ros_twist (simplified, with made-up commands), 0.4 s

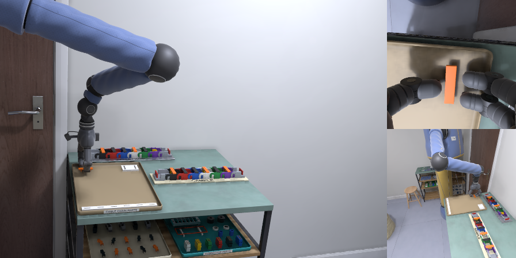R 572 -191 17, 2 3 -100, 63 78 4, 24, tips 0 -24 159, 15 23 160, -15 22 160. Base. Camera -618 -1372 717, 83 48 -29, 52 -85 10

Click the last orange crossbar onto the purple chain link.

twist: {linear: {x: 0.000, y: 0.000, z: 0.000}, angular: {x: 0.00, y: 0.00, z: 0.00}}
gripper: {position: 0.013}
thumb: {thumb_x: 0.000, thumb_y: 0.015, thumb_z: 0.000}
index: {index_x: 0.000, index_y: -0.014, index_z: 0.002}
middle: {middle_x: 0.000, middle_y: -0.014, middle_z: 0.001}
cmd_vel: {linear: {x: 0.000, y: 0.000}, angular: {z: 0.000}}
